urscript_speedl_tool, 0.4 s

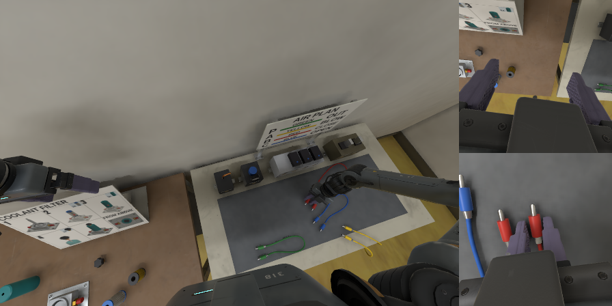R 420 841 63, -22 95 -24, -74 0 67, 22. L -374 367 47, 0 100 0, 98 0 19, 94. Base. Head -11 69. Camera 857, 0 93 36, 100 0 0

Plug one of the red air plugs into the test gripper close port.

speedl(in_tool([0.005, 0.000, -0.017, 0.00, 0.00, 0.01]), a=5) # right
rq_move(254) # right
speedl(in_tool([0.000, 0.000, 0.000, 0.00, 0.00, 0.00]), a=5) # left
rq_move(0) # left
set_base([0.000, 0.000, 0.000])
set_head([0.00, 0.00])
